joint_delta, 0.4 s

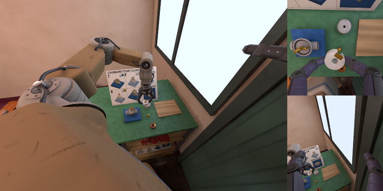R joints 127 21 -69 132 -77 -27 -90, 386 11 594, 74 62 -27, 60 -79 -16, 126, tips 0 -74 146, 0 74 147. L joints 95 54 -110 97 -73 0 -75, 381 397 151, 1 0 -100, 89 -47 1, 37, tips 0 26 146, 0 -27 146. Torso joints 557. Base. Head 49 45. Camera 72 63 669, 47 53 -70, 75 -66 0

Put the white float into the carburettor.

R501501501498500502498500 L571652428638497477060485t500488496i500519494 T499 B500500500 E500500
